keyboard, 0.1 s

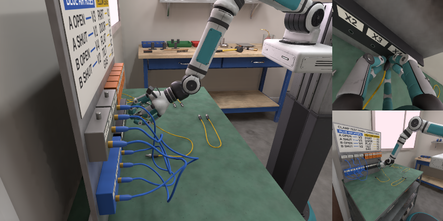R -121 396 749, -86 50 -9, 6 27 96, 25, tips 0 -20 147, 18 -6 147, 12 17 147, -13 18 147, -22 -7 147. Base. Camera 520, 0 45 90, 100 -1 0

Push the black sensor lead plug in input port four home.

> x10 thumb 0 1 0 index -2 1 0 middle -1 -1 0 ring 1 -1 0 little 1 1 0
